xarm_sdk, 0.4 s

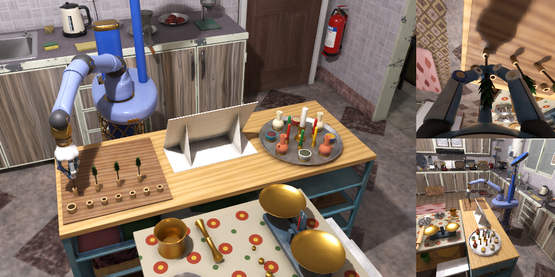R 641 -277 120, 10 -3 -100, 25 97 0, 1, tips 0 -6 147, 8 5 147, -9 5 148. Base. Camera 1944 -135 1176, -76 26 -59, 32 95 0
arm.set_servo_cartesian([641.0, -276.9, 120.3, -179.9, 5.7, 165.7])
arm.set_gripper_position(6)
arm.move_thumb(0.0, -6.2, 147.2)
arm.move_index(7.7, 4.7, 146.8)
arm.move_middle(-8.7, 5.3, 147.7)
base.move(0.0, 0.0, 0.0)

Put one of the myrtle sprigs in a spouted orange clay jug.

arm.set_servo_cartesian([642.2, -229.9, 201.3, -179.9, 5.3, 165.6])
arm.set_gripper_position(0)
arm.move_thumb(0.0, 2.8, 142.2)
arm.move_index(-2.3, -0.4, 140.8)
arm.move_middle(4.3, -3.7, 139.7)
base.move(0.0, -0.1, 0.0)
